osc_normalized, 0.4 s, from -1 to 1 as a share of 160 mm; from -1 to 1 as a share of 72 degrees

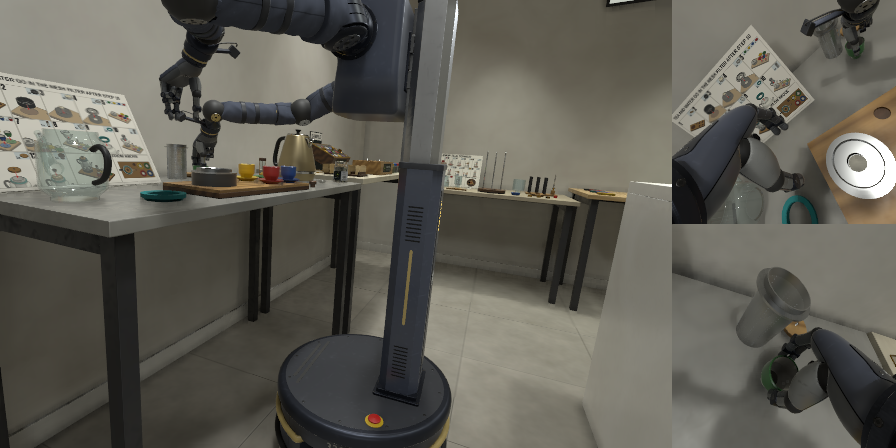R 683 -78 846, 1 -1 -100, 82 -57 1, 45, tips 15 17 124, 23 77 125, 7 77 125, -10 41 57, -22 41 52. L 479 230 1002, 0 0 -100, -98 17 0, 69, tips 15 -5 125, 24 -88 125, 6 -89 126, -10 -40 66, -21 -39 60. Base. Camera -228 1029 931, 32 -93 -19, -94 -34 7

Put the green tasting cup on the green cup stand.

[-0.235, -0.042, 0.263, -0.001, -0.001, 0.067, 0.37, 0.000, 0.000, 0.000, 0.000, 0.000, 0.000, 0.000, 0.000, 0.000, 0.000, 0.000, 0.000, -0.004, 0.011, -0.010, 0.000, 0.000, 0.000, 0.000, 0.000, 0.000, -0.43, 0.000, 0.000, 0.000, 0.000, 0.000, 0.000, 0.000, 0.000, 0.000, 0.000, 0.000, 0.000, 0.000, 0.000, 0.000, 0.000, 0.000, 0.000]
